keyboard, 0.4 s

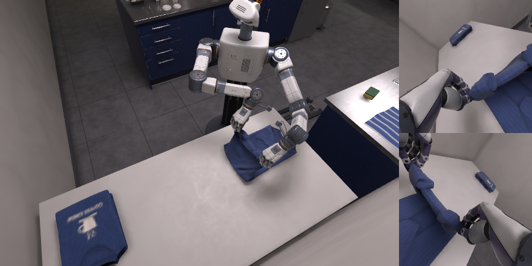R 232 995 748, -4 100 -4, -69 -5 -73, 1, tips 16 43 122, 21 59 124, 5 59 124, -12 56 122, -28 58 109. L 338 996 540, -5 100 -2, 91 6 42, 0, tips 16 -42 123, 21 -56 125, 4 -55 125, -13 -51 122, -28 -53 109. Base. Camera 1183, 0 81 59, 100 0 0

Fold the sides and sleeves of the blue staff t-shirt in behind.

R> x1 L> ring 0 1 0 B -71 87 0.0
